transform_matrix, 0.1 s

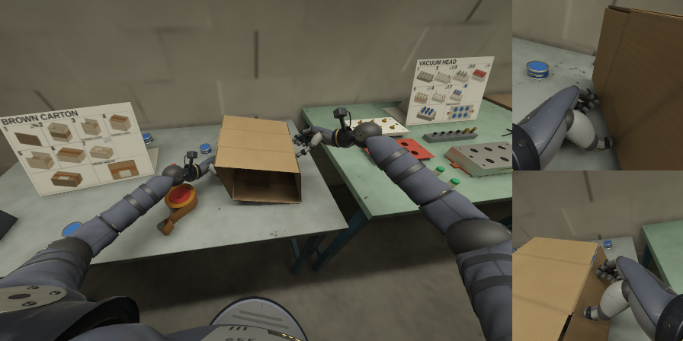R 653 -60 944, -14 73 -67, 99 16 -3, 70, tips 15 4 125, 21 89 125, 4 90 125, -12 90 122, -27 89 109. L 602 198 823, 16 -84 -52, -98 -21 3, 71, tips 15 -3 124, 21 -88 125, 4 -88 125, -12 -83 122, -27 -85 109. Base. Head 9 47. Camera 129 13 1357, 67 11 -73, 16 -99 0
right matrix: -0.080 0.987 -0.140 0.653 0.666 0.157 0.730 -0.060 0.742 -0.035 -0.669 0.944; gripper: 0.070; thumb: 0.015 0.004 0.125; index: 0.021 0.089 0.125; middle: 0.004 0.090 0.125; ring: -0.012 0.090 0.122; little: -0.027 0.089 0.109
left matrix: 0.138 -0.978 0.159 0.602 -0.506 -0.208 -0.837 0.198 0.851 0.035 -0.524 0.823; gripper: 0.071; thumb: 0.015 -0.003 0.124; index: 0.021 -0.088 0.125; middle: 0.004 -0.088 0.125; ring: -0.012 -0.083 0.122; little: -0.027 -0.085 0.109
base: 0.000 0.000 0.000
head: 0.158 0.820

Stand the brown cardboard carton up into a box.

right matrix: -0.066 0.985 -0.161 0.655 0.549 0.171 0.818 -0.076 0.833 -0.035 -0.552 0.944; gripper: 0.071; index: 0.022 0.090 0.126; middle: 0.004 0.089 0.125; ring: -0.012 0.089 0.122; little: -0.027 0.091 0.109
left matrix: 0.142 -0.977 0.157 0.603 -0.527 -0.209 -0.824 0.197 0.838 0.034 -0.545 0.820; gripper: 0.069; index: 0.021 -0.086 0.125
